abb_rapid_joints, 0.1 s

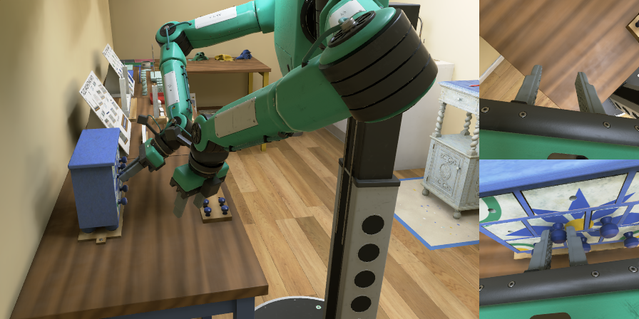R joints 75 14 -124 102 6 -71 -63, 584 3 128, 80 14 -58, 17 -99 0, 20. L joints 83 80 -123 134 -130 40 20, 390 297 185, 29 -31 -90, -74 -68 0, 46. Torso joints 857. Base. Camera 343 1092 625, -7 -92 -39, -100 7 1
T_ROB_R: MoveAbsJ [75.3,14.5,-124.4,101.8,5.5,-71.4,-63.1], vmax, fine, tool0;
T_ROB_R: g_MoveTo 20.3;
T_ROB_L: MoveAbsJ [83.5,80.0,-122.5,134.1,-129.8,39.9,20.2], vmax, fine, tool0;
T_ROB_L: g_MoveTo 46.2;
Set_torso [856.7];
Set_base [0.0,0.0,0.0];

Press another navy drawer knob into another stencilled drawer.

T_ROB_R: MoveAbsJ [75.4,14.5,-124.4,101.7,5.4,-71.1,-63.2], vmax, fine, tool0;
T_ROB_R: g_MoveTo 36.3;
T_ROB_L: MoveAbsJ [83.5,79.9,-122.5,134.0,-129.7,39.8,20.1], vmax, fine, tool0;
Set_base [0.1,0.0,0.0];
